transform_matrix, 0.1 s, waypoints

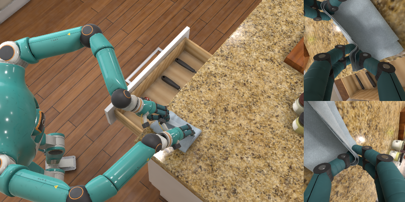R 750 -99 279, 65 36 -67, 62 26 74, 0, tips 0 -6 146, 12 4 147, -12 5 148. L 662 -25 281, 67 -6 -74, -74 -1 -67, 0, tips 0 6 146, 12 -6 147, -12 -5 148. Camera 581 -570 1591, 3 43 -90, 100 -8 -1
right matrix: -0.441 0.624 0.645 0.750 0.896 0.256 0.363 -0.099 0.061 0.738 -0.672 0.279; gripper: 0.000; thumb: 0.000 -0.006 0.146; index: 0.012 0.004 0.147; middle: -0.012 0.005 0.148
left matrix: -0.026 -0.738 0.674 0.662 -0.998 -0.015 -0.055 -0.025 0.051 -0.674 -0.737 0.281; gripper: 0.000; thumb: 0.000 0.006 0.146; index: 0.012 -0.006 0.147; middle: -0.012 -0.005 0.148

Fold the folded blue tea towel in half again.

right matrix: -0.465 0.611 0.640 0.765 0.885 0.302 0.355 -0.086 0.023 0.731 -0.681 0.255; gripper: 0.001; thumb: 0.000 0.017 0.132; index: 0.012 -0.015 0.137; middle: -0.012 -0.016 0.137
left matrix: -0.019 -0.734 0.679 0.676 -0.998 -0.026 -0.057 -0.011 0.059 -0.678 -0.732 0.257; thumb: 0.000 -0.018 0.132; index: 0.012 0.011 0.138; middle: -0.012 0.016 0.137
